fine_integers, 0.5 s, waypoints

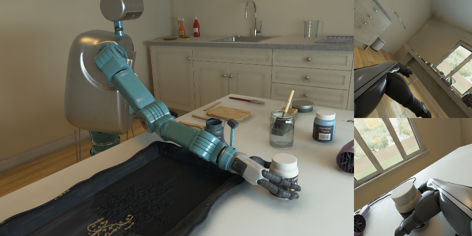R 600 -776 803, 93 1 -38, 0 -100 -1, 96, tips 15 -11 123, 21 99 126, 4 105 126. L 313 91 692, 26 -96 1, -96 -26 -2, 96, tips 15 12 123, 21 -106 124, 4 -106 125. Camera 311 -1422 1220, 4 94 -34, 100 -7 -7
59951,-77602,80330,-25990,54,-17466,9600,1501,-1134,12328,2122,9910,12627,409,10475,12557,31299,9081,69204,13909,-10824,14193,9600,1515,1193,12311,2122,-10561,12426,406,-10615,12531

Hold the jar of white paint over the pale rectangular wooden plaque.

61302,-77580,78942,-26004,70,-17459,7681,1516,809,12678,2104,9340,12749,413,9662,12557,31293,9079,69204,13909,-10824,14193,9600,1514,1192,12312,2123,-10561,12426,406,-10614,12531
